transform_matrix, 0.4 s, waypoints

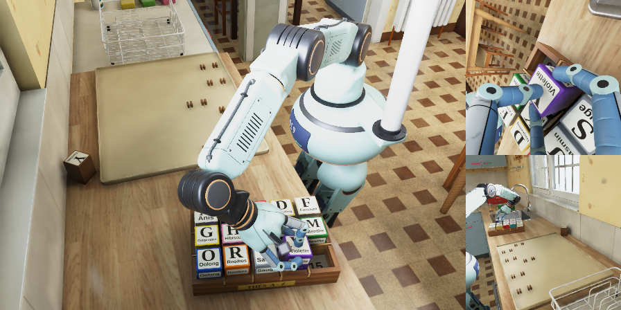R 331 493 99, -68 13 -73, 71 -13 -69, 32, tips 0 -9 137, 31 3 144, -31 4 144. Base. Camera 575 886 764, -20 -70 -68, -96 27 0
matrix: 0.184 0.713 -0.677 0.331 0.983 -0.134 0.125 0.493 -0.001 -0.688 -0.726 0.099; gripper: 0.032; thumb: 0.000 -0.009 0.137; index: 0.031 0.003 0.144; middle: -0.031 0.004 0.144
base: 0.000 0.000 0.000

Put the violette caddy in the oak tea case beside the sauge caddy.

matrix: 0.183 0.713 -0.677 0.325 0.983 -0.134 0.125 0.494 -0.002 -0.688 -0.725 0.113; gripper: 0.063; thumb: 0.000 -0.034 0.145; index: 0.041 0.019 0.146; middle: -0.041 0.018 0.146
